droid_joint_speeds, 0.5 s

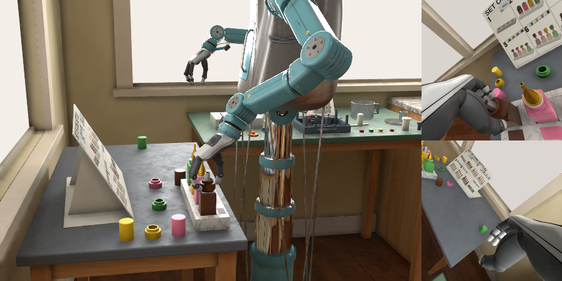R joints -37 52 35 114 80 -63 -34, 299 -449 278, 0 0 -100, 87 50 0, 35, tips 16 22 124, 21 72 126, 4 72 125. L joints -32 63 -21 119 -7 -59 99, 245 412 125, 0 -1 -100, -81 -58 1, 53, tips 15 -13 125, 21 -80 125, 4 -80 125. Torso joints 576. Base. Camera 233 1664 588, 0 -96 -26, -100 -1 1

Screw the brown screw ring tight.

[0.00, 0.00, 0.00, 0.00, 0.00, 0.00, 0.00, 0.63, 0.000, 0.000, 0.000, 0.000, 0.000, 0.000, 0.000, 0.000, 0.000, 0.35, -0.61, 0.10, -0.09, 0.06, -1.02, 0.36, 0.45, 0.000, 0.000, 0.000, 0.000, 0.000, 0.000, 0.000, 0.000, 0.000, -0.001, 0.000, 0.000, 0.000]
